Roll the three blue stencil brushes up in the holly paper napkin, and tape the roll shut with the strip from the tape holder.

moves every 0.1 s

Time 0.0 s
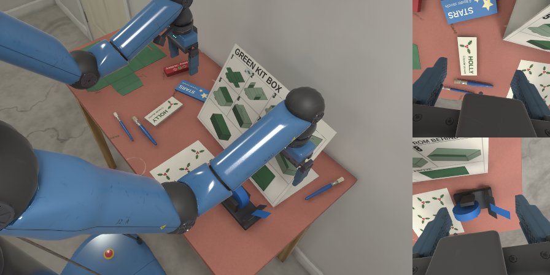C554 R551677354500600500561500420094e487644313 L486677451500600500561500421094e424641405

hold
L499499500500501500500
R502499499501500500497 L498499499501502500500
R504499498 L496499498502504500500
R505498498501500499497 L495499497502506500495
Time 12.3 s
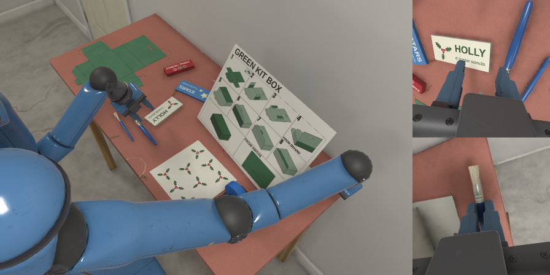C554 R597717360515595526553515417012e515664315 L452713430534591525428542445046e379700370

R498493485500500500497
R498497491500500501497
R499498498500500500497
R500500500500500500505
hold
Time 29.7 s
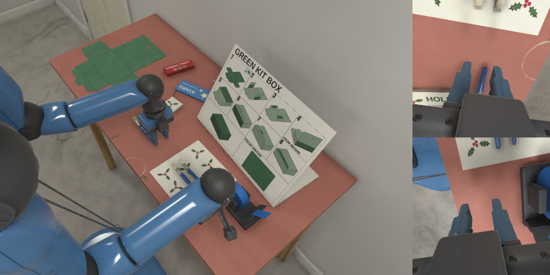C554 R503708336489598514578500562031e443658284 L464716407500600500421500439030e390657376

L472503527
L476503526
L479503524
R500500500 L483505520
L488509514
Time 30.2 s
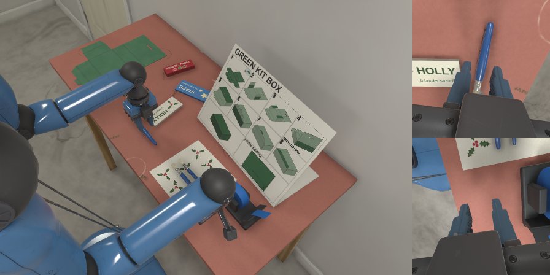C554 R503708336489598514578500562031e443658284 L452718420500600500421500439030e385658375

L493516508
L496520504
L499517502
L500511501
L500505500
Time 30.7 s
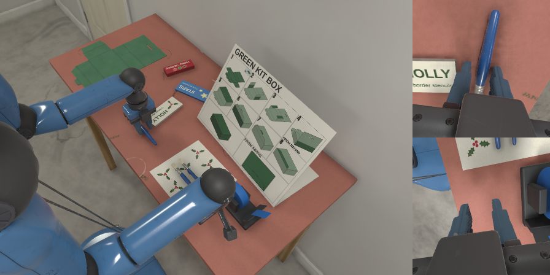C554 R503708336489598514578500562031e443658284 L449727423499600500421499439030e386658376

L500501500
hold
hold
L499500500500500500496
L498501499
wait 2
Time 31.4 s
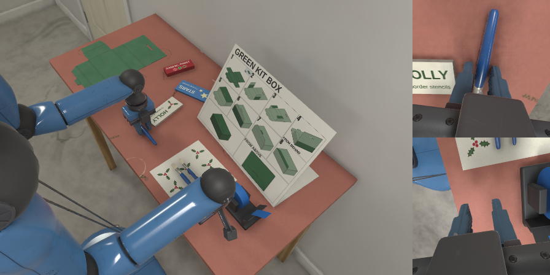C554 R503708336489598514578500562031e443658284 L449728423499600500421499439026e385658375

L499500500500500500496
hold
L500500500500500500496
hold
L500499500500500500496
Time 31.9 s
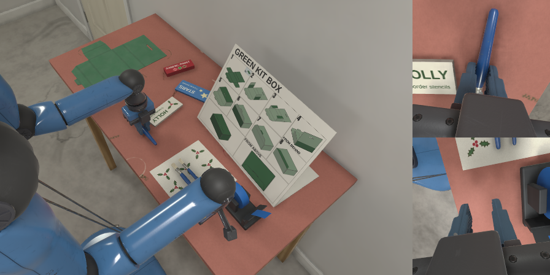C554 R503708336489598514578500562031e443658284 L449728423499600500421500439018e385658375

hold
L500500500500500500496
hold
L500500500500500500496
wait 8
L500494500
L500488499
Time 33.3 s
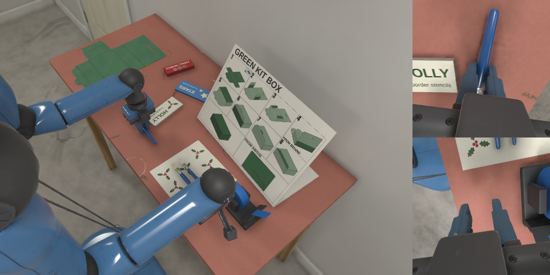C554 R503708336489598514578500562031e443658284 L449726423500600500421500439015e385658375

L501485497
L504484495
L508485489499500501500
R500500500 L513487482497500503500
L520489476496499504500
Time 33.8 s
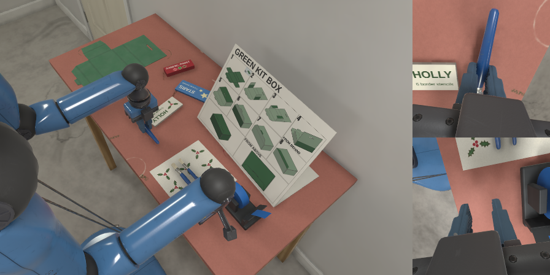C554 R503708336489598514578500562031e443658284 L452719418497600498421497439015e386658376

L525491472496499505500
L526493469496499504500
L526495468497499503500
L526497469498499502500
L526499471
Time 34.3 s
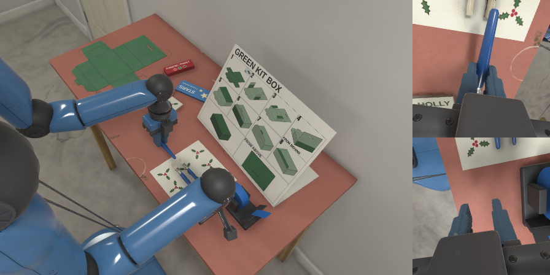C554 R503708336489598514578500562031e443658284 L468715399490599493423488438015e397657378

L527501471499500500500
L528502471
L528502472
L526503473
L523504475
